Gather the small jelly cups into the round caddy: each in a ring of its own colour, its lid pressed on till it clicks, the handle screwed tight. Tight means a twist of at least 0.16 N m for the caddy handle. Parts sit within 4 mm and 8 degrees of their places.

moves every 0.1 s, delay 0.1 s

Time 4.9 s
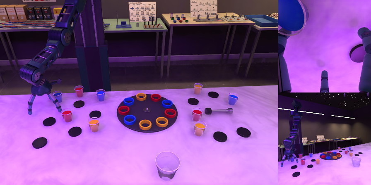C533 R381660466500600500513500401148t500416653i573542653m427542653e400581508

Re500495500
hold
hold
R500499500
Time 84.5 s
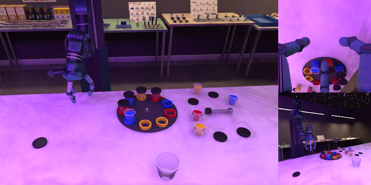C533 R432625437500600500524500597072t500455652i538522652m461522653e429599513

R457499466500508500500
R457499466499507500500
R456500466499507501500
R456500467499506501500
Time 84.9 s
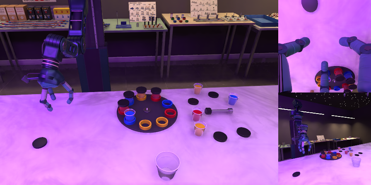C533 R411625421500600501536499593072t500455652i538522652m461522653e419588499

R460499469499505500500
R465499472499505500500
R473499479499504500500
R481499485
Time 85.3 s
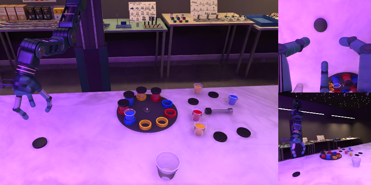C533 R396625410500600501543499590072t500455652i538522652m461522653e412577492

R492500492498501501500
hold
R501500500
R500499500500500500500
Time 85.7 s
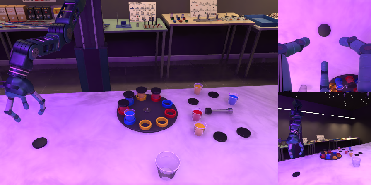C533 R393624407500600500544500590072t500455652i538522652m461522653e410571489

R500500500
hold
hold
hold
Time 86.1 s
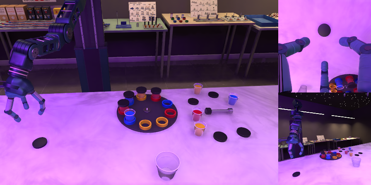C533 R393625407500600500544500590072t500455652i538522652m461522653e410571488

R500502500
R500507500e500507500
R500514500e500515500
R500521500e500521500
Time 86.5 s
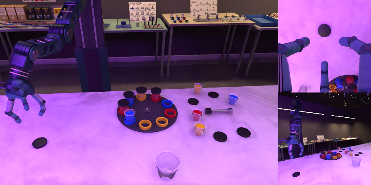C533 R393627407500600500544500590072t500455652i538522652m461522653e410572488

R500526500e500522500
R500527500e500522500
R500523500e500521500
R500521500e500521500
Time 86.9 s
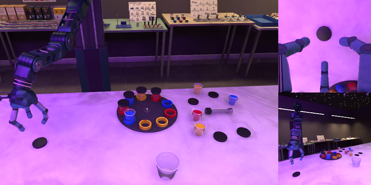C533 R393638407500600500544500590072t500455652i538522652m461522653e410581489

R500519500e500521500
R500520500e500521500
R500520500e500521500
R500520500e500521500
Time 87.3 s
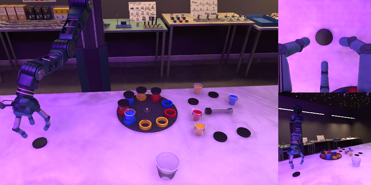C533 R393647407500600500544500590072t500455652i538522652m461522653e410590489

R500519500e500521500
R500515500e500521500
R500507500
hold
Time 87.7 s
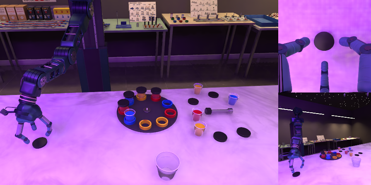C533 R393654407500600500544500590072t500455652i538522652m461522653e410599489

hold
hold
hold
R501508500i499500500m501499500
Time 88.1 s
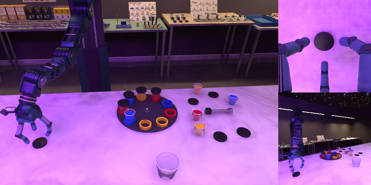C533 R393654407500600500544500590072t500455652i538522652m461522653e410600488

R501515499t500502500i496498499m504498499
R502520499t500503500
R501520499t500501500i498499500m502499500
R501517500i502501501m498501501
